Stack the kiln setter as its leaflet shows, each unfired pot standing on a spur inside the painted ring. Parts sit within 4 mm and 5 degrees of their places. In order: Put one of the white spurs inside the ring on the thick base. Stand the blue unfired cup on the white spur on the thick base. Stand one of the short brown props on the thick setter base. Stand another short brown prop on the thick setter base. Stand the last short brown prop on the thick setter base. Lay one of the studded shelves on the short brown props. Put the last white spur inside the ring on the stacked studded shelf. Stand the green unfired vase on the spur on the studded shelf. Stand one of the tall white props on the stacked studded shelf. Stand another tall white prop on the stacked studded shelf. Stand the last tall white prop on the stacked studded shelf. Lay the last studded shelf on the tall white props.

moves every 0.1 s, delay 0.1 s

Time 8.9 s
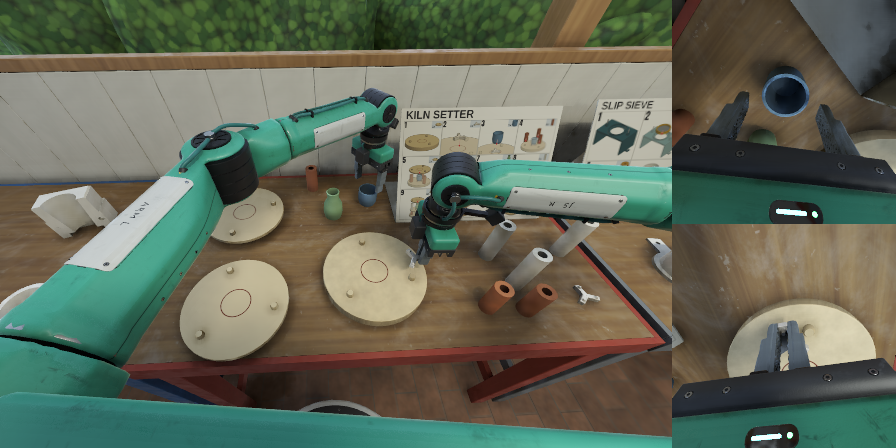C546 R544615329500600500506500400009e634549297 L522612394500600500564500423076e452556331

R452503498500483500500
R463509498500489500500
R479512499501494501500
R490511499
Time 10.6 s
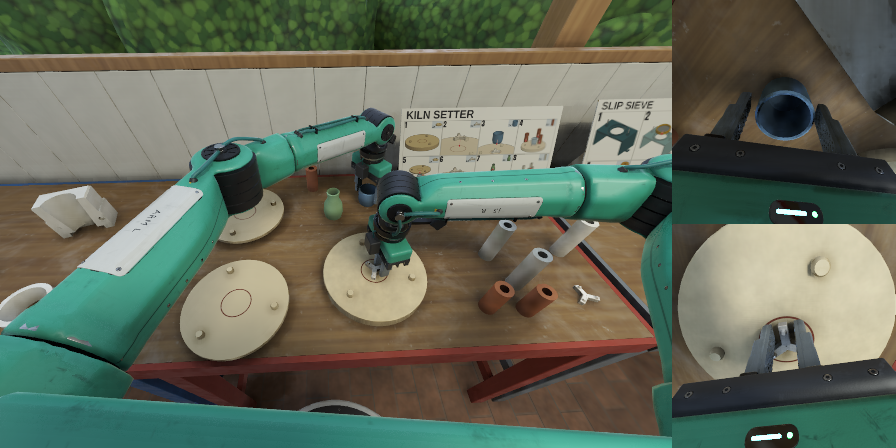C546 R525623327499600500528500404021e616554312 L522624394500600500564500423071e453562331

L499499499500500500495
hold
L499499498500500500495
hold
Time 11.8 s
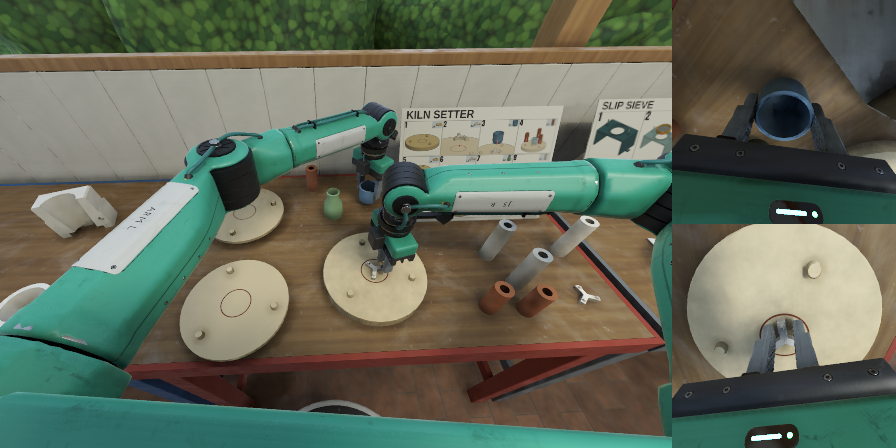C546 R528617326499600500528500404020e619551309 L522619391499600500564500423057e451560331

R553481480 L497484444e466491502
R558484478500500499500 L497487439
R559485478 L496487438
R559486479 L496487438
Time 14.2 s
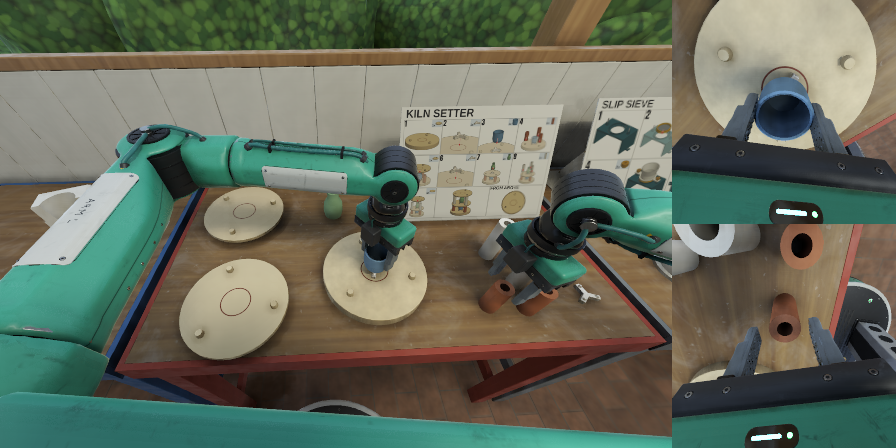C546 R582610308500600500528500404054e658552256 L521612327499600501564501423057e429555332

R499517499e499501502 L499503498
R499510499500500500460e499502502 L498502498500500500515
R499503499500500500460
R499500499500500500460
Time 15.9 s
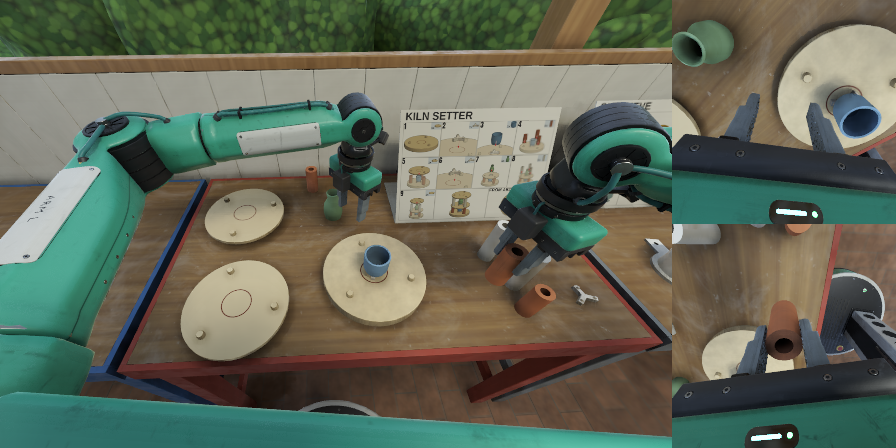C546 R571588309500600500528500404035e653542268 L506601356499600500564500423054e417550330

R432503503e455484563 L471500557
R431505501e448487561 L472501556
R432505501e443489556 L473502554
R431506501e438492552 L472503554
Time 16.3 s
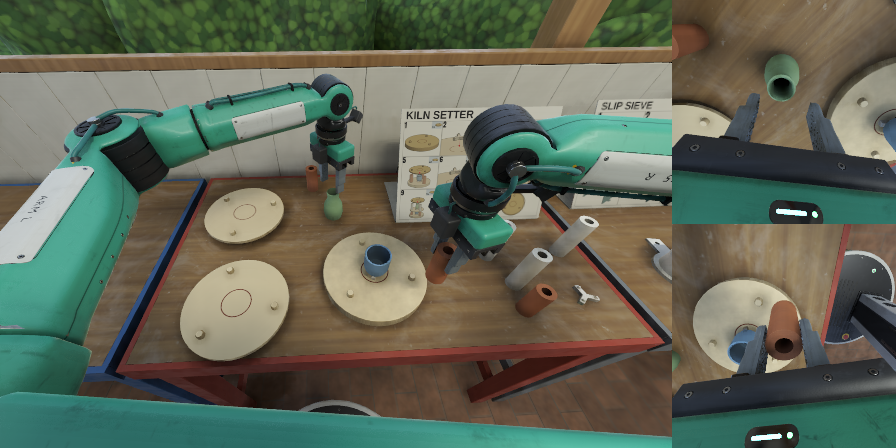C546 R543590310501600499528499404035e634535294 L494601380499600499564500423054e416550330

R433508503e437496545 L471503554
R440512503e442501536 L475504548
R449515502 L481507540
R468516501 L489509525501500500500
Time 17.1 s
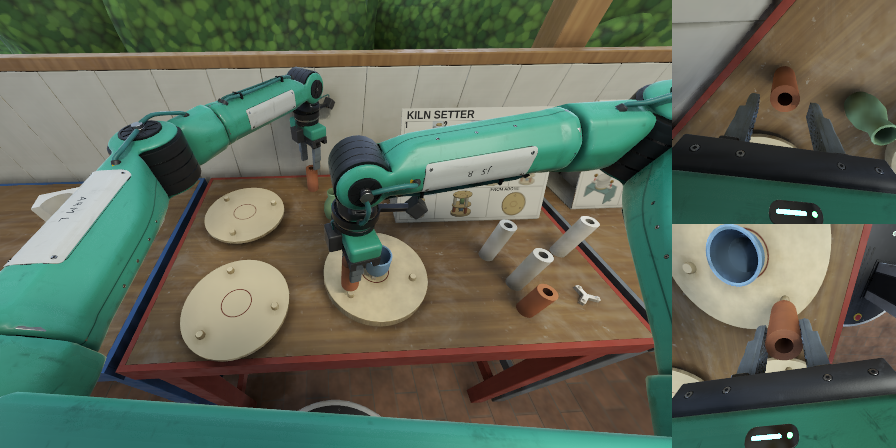C546 R506600311500600500528500404035e598535318 L479606410500600500564500423054e427553331

hold
hold
hold
R501499499
R501500499 L501499498
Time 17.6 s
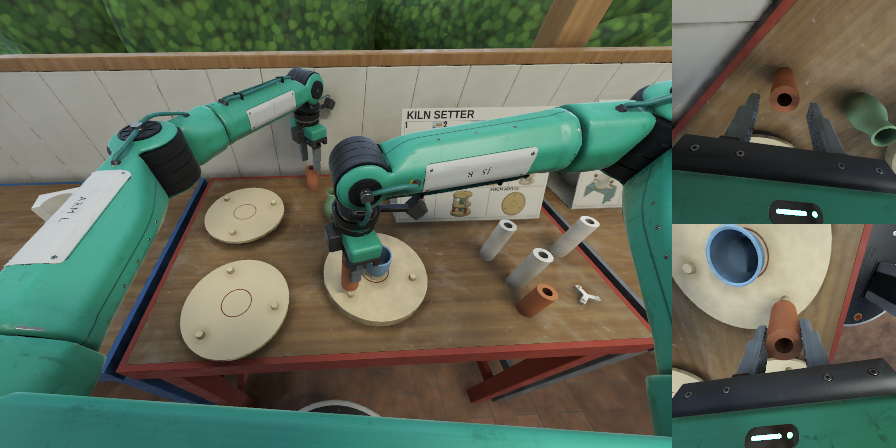C546 R506600311500600500528500404035e598535318 L479606410500600500564500423054e427553331

R501500499
hold
hold
hold
R500509498
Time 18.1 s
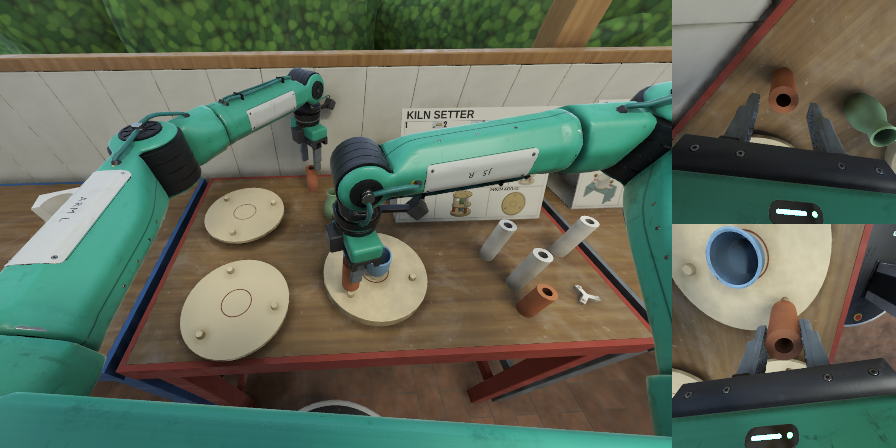C546 R507600311500600500528500404035e599535318 L479607410500600500564500423054e427553332

R501519498
R501521498
R501517498
R501513498 L500498498
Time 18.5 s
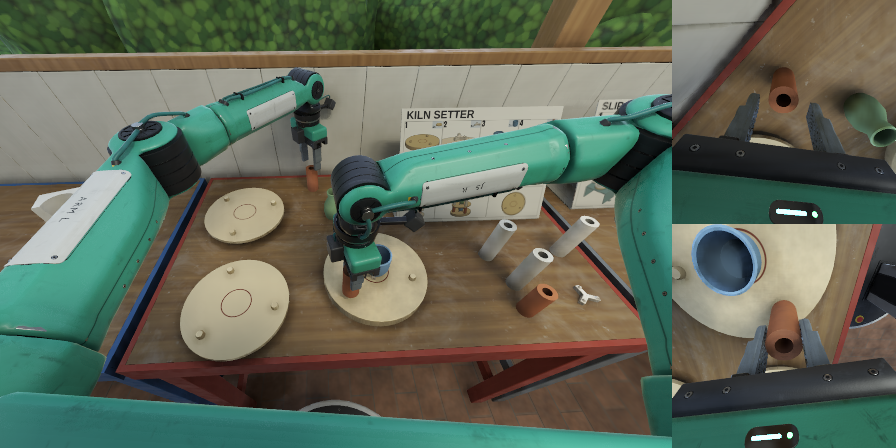C546 R507607311500600500528500404035e598539319 L479607410500600500564500423054e427553331

R500509499
hold
L500499499
R500499499
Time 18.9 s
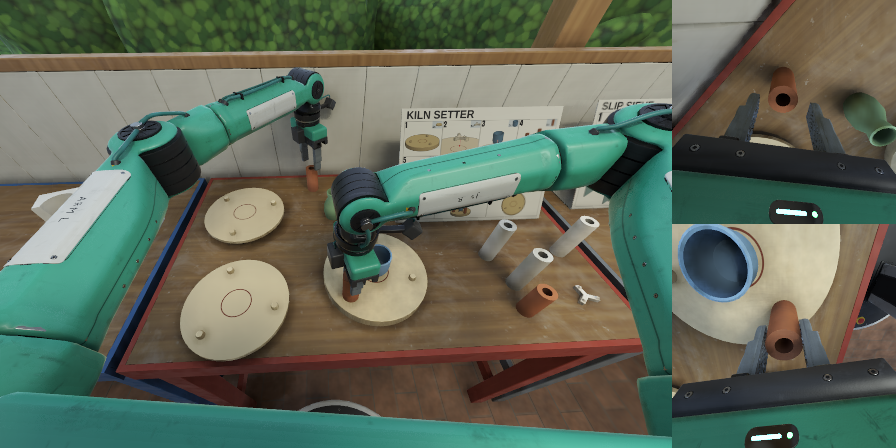C546 R507611311500600500528500404035e598542319 L479606410500600500564500423054e427553331

hold
L500500498
L500506499
L499514499
L499520499
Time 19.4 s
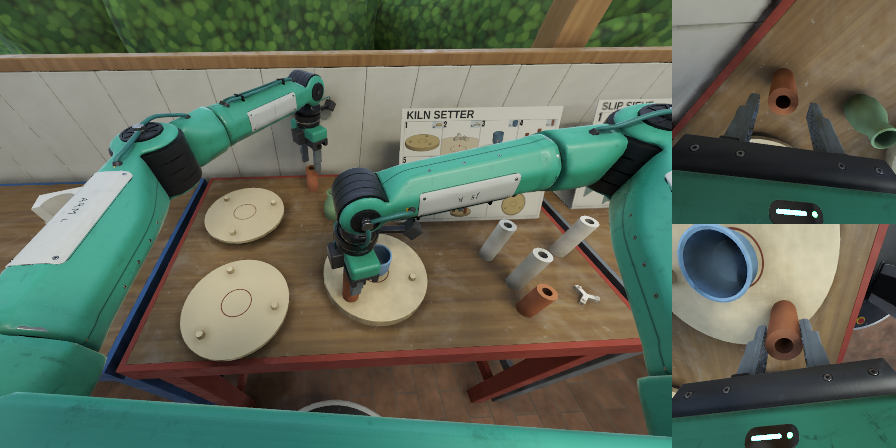C546 R507611311500600500528500404035e598542319 L479608410500600500564500423054e427554332

L499522499
L500518499
R500499499500500500515 L500511498500500500460
L500504498500500500460
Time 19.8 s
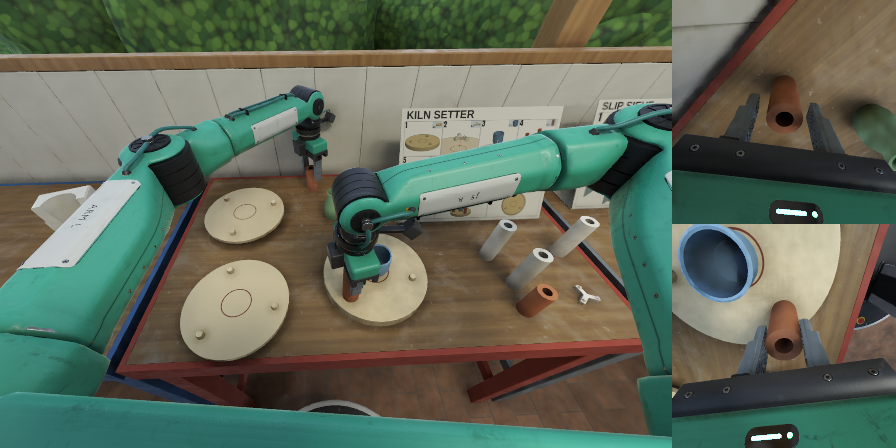C546 R507611311500600500528500404035e598542319 L479617410500600500564500423053e428559331

L500500499501500500460
L500499499501500500490
R500498499 L500497499500500500490
R500489499 L500488499500500500490
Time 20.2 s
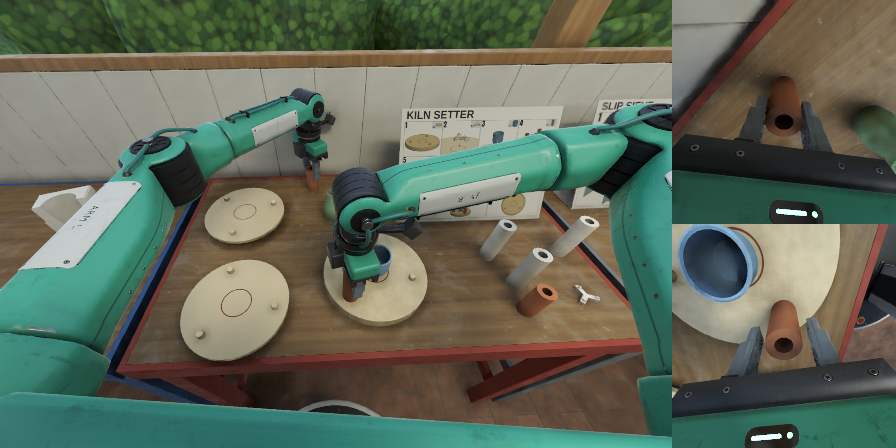C546 R507611311500600500528500404050e598542319 L479618410500600500564501423035e427560332

R501479499 L501475497
R505473498e506484494 L505459490e499479500
R511474498500499500500e513484491 L511449482e497473499
R528481497500497500500 L520450470e494476498
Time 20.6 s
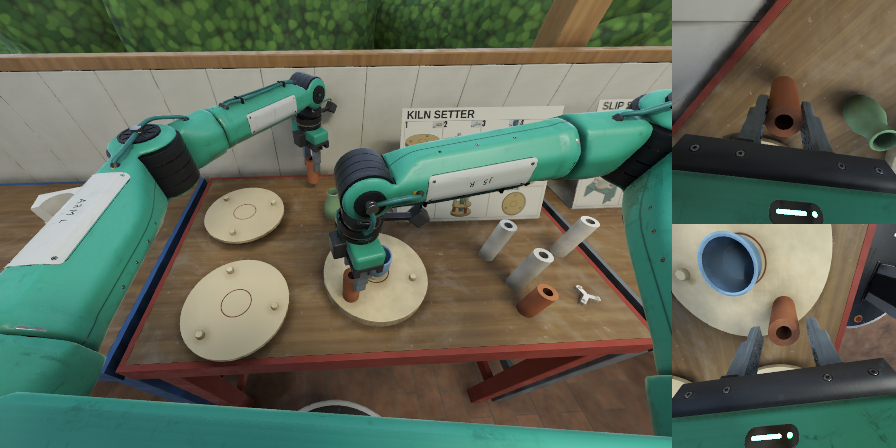C546 R509602311500600500528500404050e600537318 L481605407500600501564501423035e426555331

R546490496500495500504 L528460460e494482498
R560497496500494500500 L534471452e495487498
R565500496500492500500 L536479448e499491499
R565501495500491499500 L536487445e502497500
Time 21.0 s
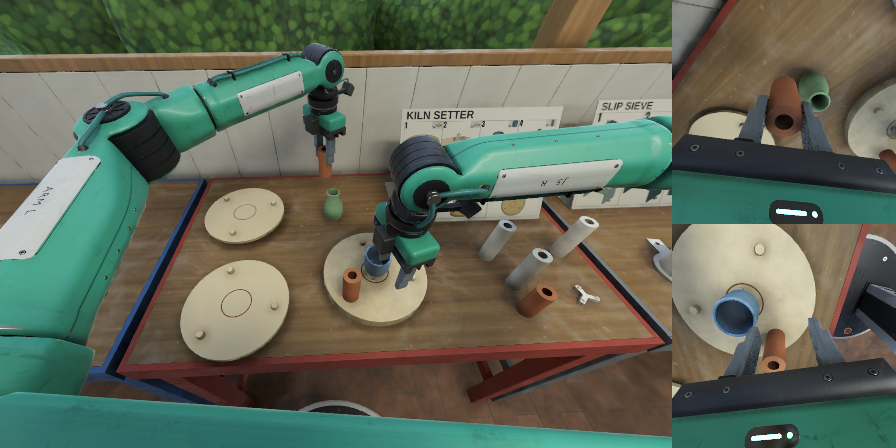C546 R529599310499600500536500407054e618536308 L493590391499600501564501423035e422546330

R564501495500491499500 L535492445e504499500
R565501495500491499500 L536496444e510497501
R566501495500491499500 L539498444
R566502495500490499500 L539501444
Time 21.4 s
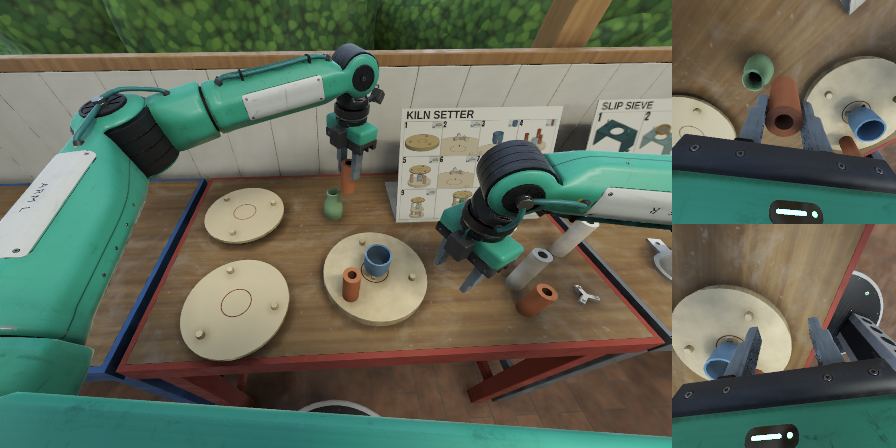C546 R556599309499600500548500412054e643541285 L508587368499600501564501423035e423543330

R565503497500490499500 L538502444
R564502498500491499500 L537503444e527501502
R563502498500492499500 L537504445e530499501
R557504496500494499500 L537505447e533499500
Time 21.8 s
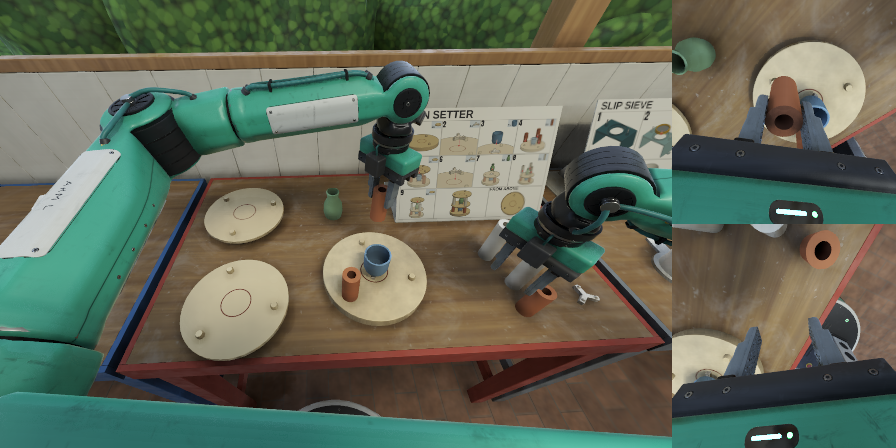C546 R584601308499600500560500420054e658549256 L525589345499600501564501423035e432543331

R547508496500495499500 L537507449e536501499
R530511497 L532514455
R514512499500499499500 L524520464
R504507500 L513520479
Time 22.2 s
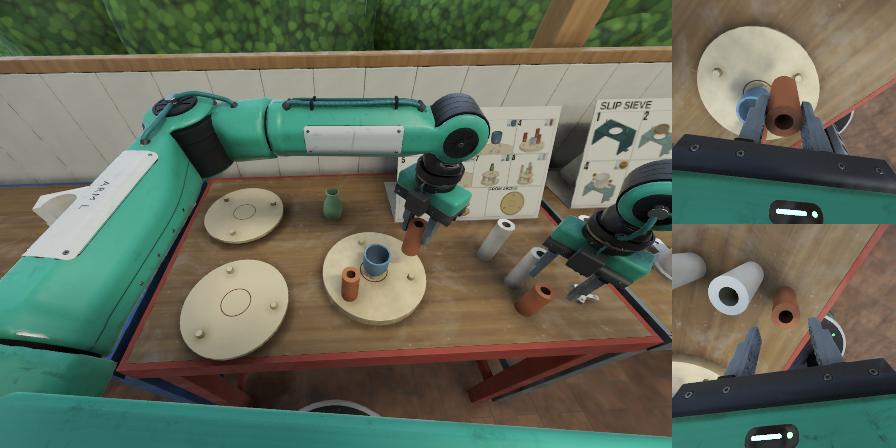C546 R601605307500600500564500423054e661554238 L539594326499600501564501423035e445543332

L504516491
L500509496
hold
hold
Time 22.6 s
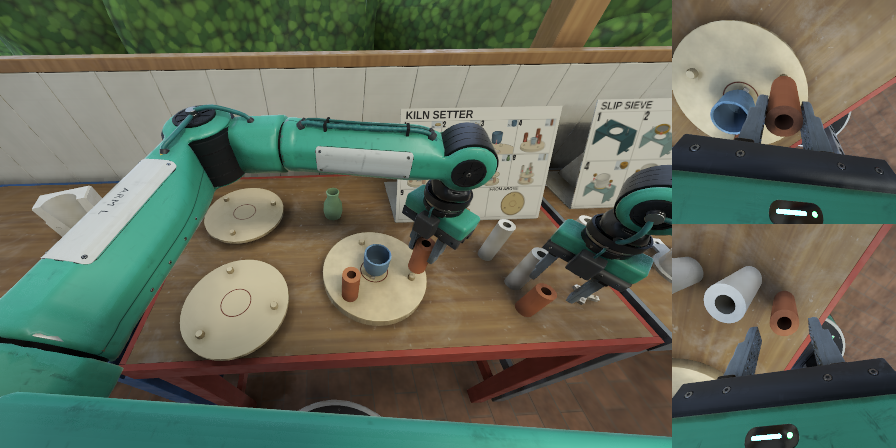C546 R602606307500600500564500424054e662554236 L542600322499600500564501423035e450547331

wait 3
R498499499 L498499500
R497498499 L497499500
hold
hold
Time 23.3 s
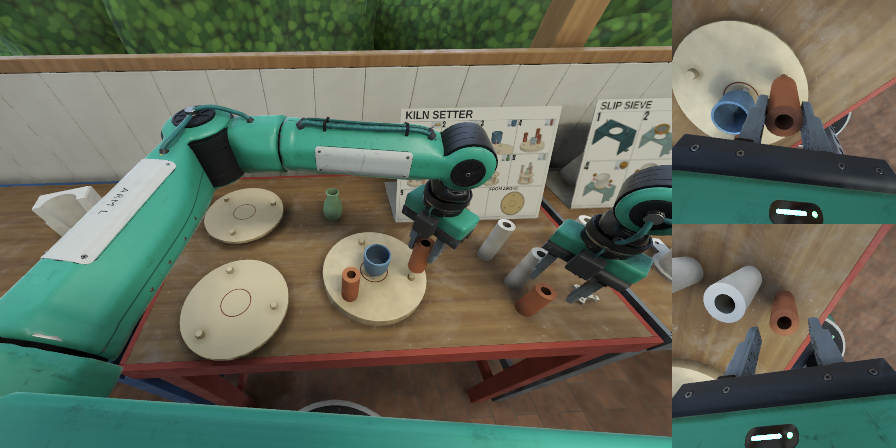C546 R601606307500600500564500423054e662554237 L542600322499600500564501423035e449547332

L499498499
hold
L499502499
L499509499
L499514498
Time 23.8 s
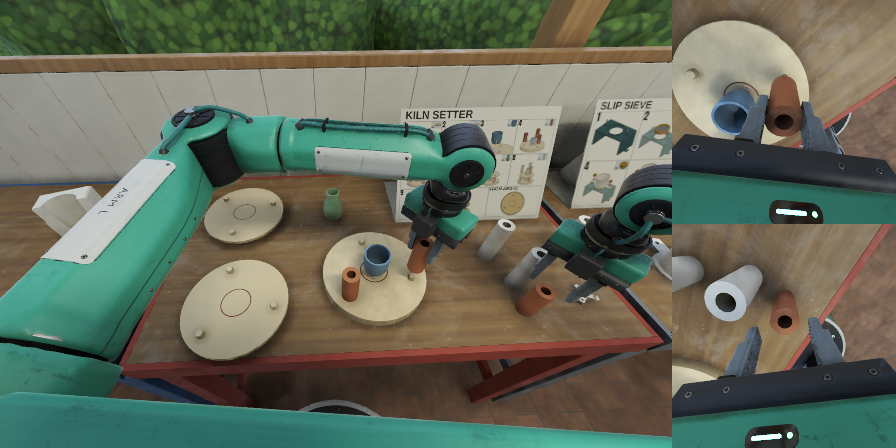C546 R601606307500600500564500423054e662554237 L542601322499600500564501423035e449548332

L499517498
L499517498
L498513499
L498509499
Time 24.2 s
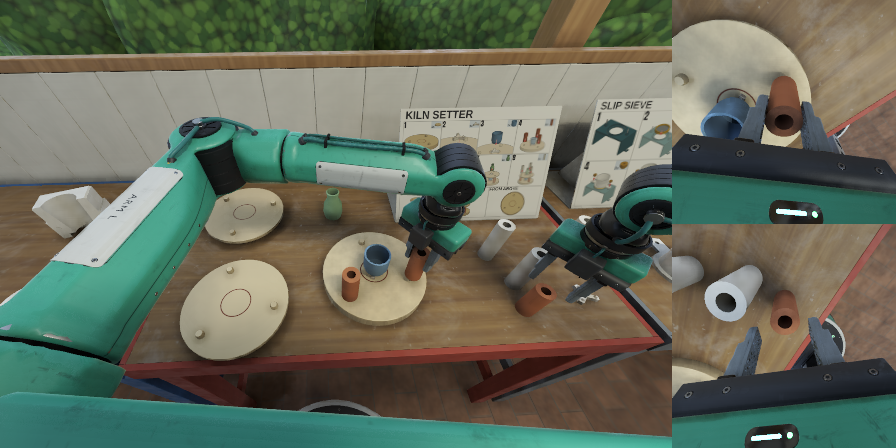C546 R601606307500600500564500423054e662554237 L542608322499600500564501423035e449552332

R499499499 L498507499
L499504500
L499501500
hold
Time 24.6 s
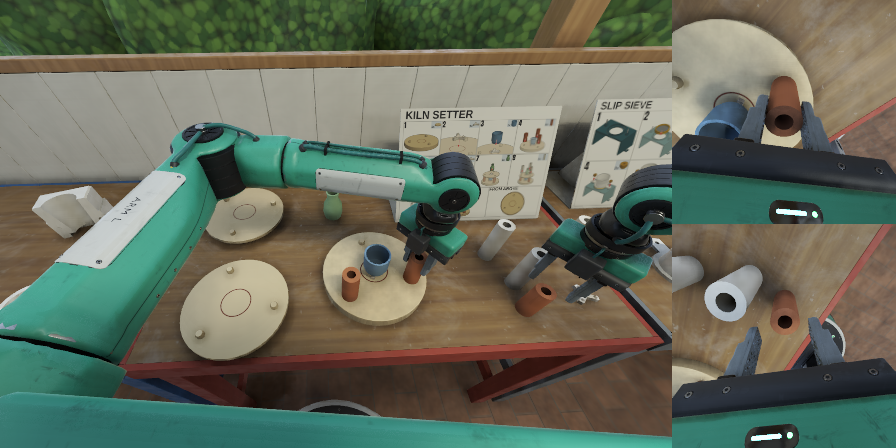C546 R601606307500600500564500423054e662554237 L542611322499600500564501423035e449554332

hold
R500507499500499500500
R500515499
R500522499
R499524499
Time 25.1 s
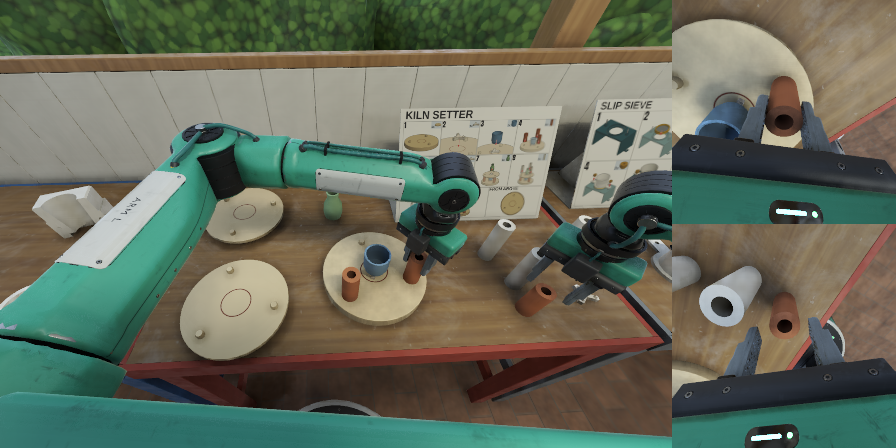C546 R602609307500600500565500424054e662555236 L542611322500600500564501423035e449554332

R499519499
R499511499500500500460 L499499499500500500515
R499504499500500500460
R499500499500500500460
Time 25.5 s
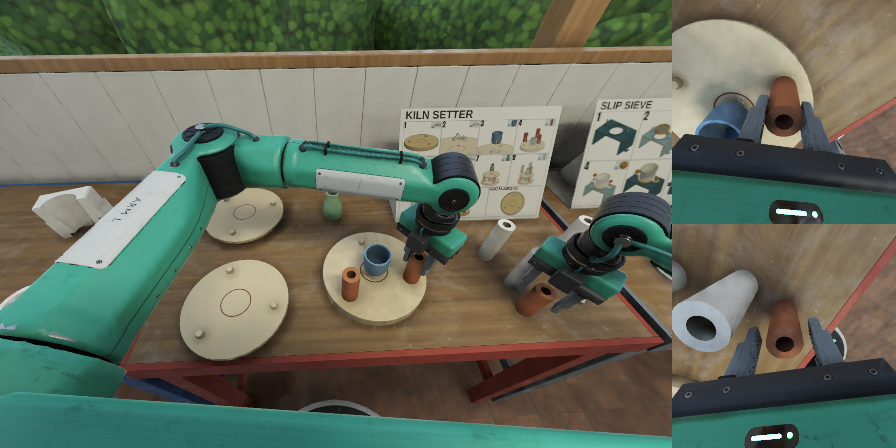C546 R602617307500600500565500424044e662556237 L542611322499600500564501423035e449554332

R499499499501500500490
R499499499501500500490
R499499499500500500490
R499497500 L499497499
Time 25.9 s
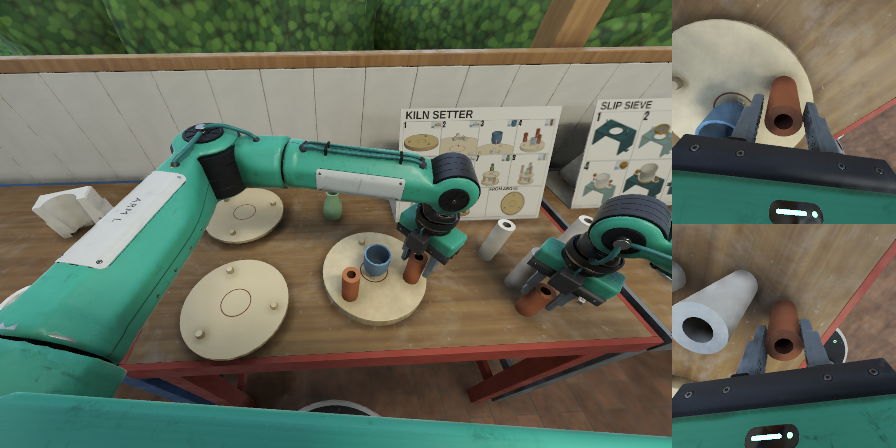C546 R602618307500600500565500424035e662556236 L542611322499600500564501423051e449554332

R498488500 L499489499e500492500
R496476501e500495505 L498479499e499486499
R485463505e497495518 L495473500
R472457511e495491534 L488474502
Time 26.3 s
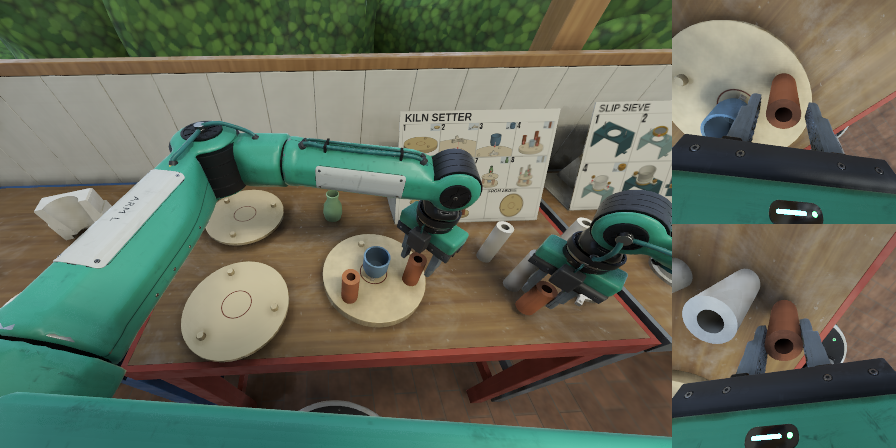C546 R601615307500600500565500424035e662555237 L541608322500600500564501423050e449552332

R458458519 L470478509
R449466523 L451486515
R445474525 L440491520
R444479525e472478563 L437492522
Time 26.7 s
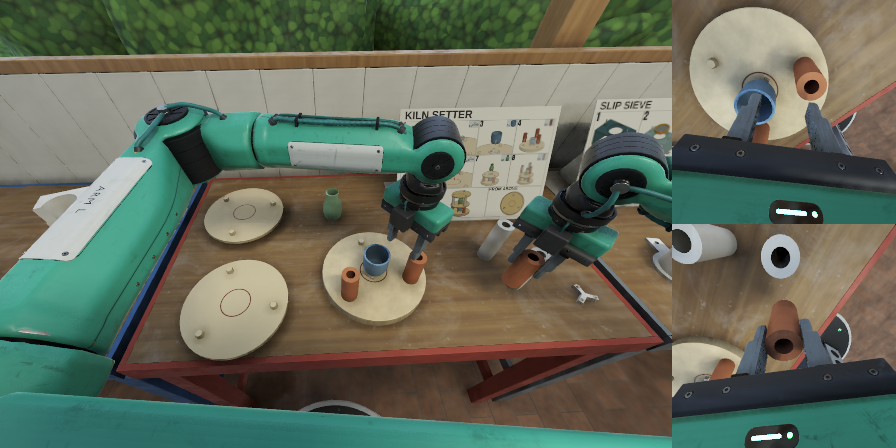C546 R585597315500600500565500424035e657548257 L530598325500600500564501423050e437547332

R444483525 L437494520e440500492
R443484525 L438495518e441500488
R442486527 L436496519500500500500e439500483
R441488529 L436496520
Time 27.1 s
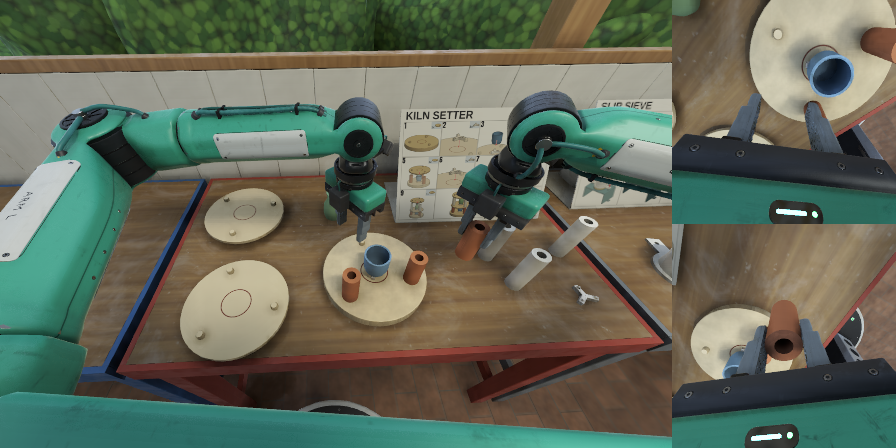C546 R562590325500600500565500424035e644539283 L503596334500600500564500423050e411547328

R441491528 L436494521
R440496526 L436494522
R441503525e449495540 L436494522
R445509524 L438494521
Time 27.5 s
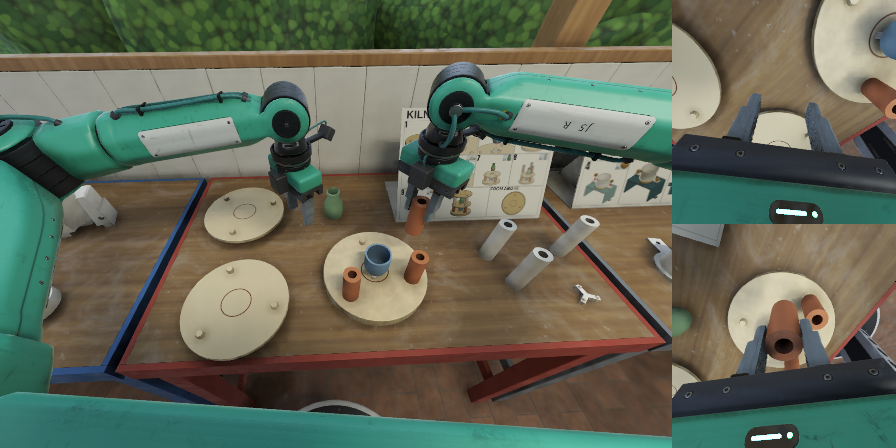C546 R537586337500600499565499424035e623534304 L476593343500600500564500423050e387548318

R456519520 L442495520
R468528515 L449496517e472500477
R484526509 L463497512
R495519503 L478498506
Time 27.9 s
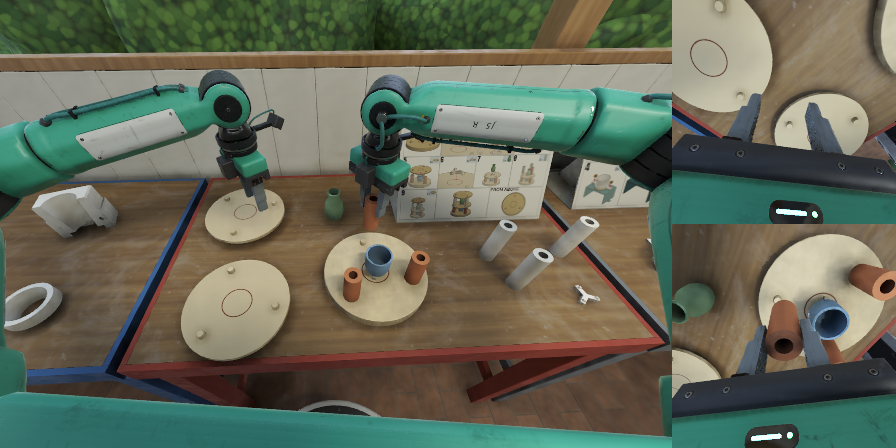C546 R517594346500600499565499424035e605536316 L452592351500600500564500423050e371549306

R502509499 L491499502
R502503499
L501499499
hold
